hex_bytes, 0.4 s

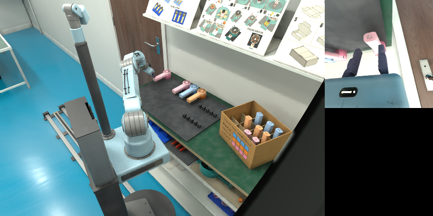R -163 988 1651, 37 89 28, -61 0 79, 41. Base. Camera 1085, -4 63 78, 100 7 0

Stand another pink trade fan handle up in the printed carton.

8088207FF7F67F47C76E0800800800
